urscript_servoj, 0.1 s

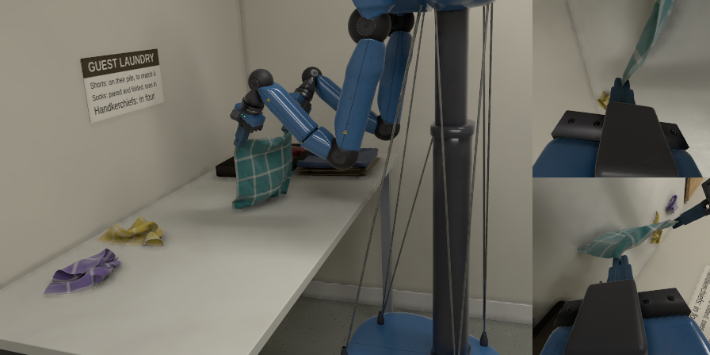R joints -6 1 132 41 -105 -133, 434 -35 239, 24 66 -71, 25 67 70, 2. L joints 3 8 131 12 -110 -105, 510 194 241, 48 -17 -86, -81 29 -50, 2. Torso joints 728. Base. Camera -262 1768 601, 39 -88 -27, -92 -38 -8
servoj([-0.1101, 0.0191, 2.2961, 0.7101, -1.8260, -2.3181]) # right
rq_move(250) # right
servoj([0.0471, 0.1432, 2.2851, 0.2040, -1.9256, -1.8392]) # left
rq_move(250) # left
set_torso([0.728])
set_base([0.000, 0.000, 0.0000])

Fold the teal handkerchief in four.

servoj([-0.1431, -0.0486, 2.3202, 0.6851, -1.7822, -2.3317]) # right
rq_move(255) # right
servoj([0.0670, 0.0854, 2.3136, 0.2082, -1.9203, -1.8694]) # left
rq_move(255) # left
set_base([0.000, 0.000, 0.0003])
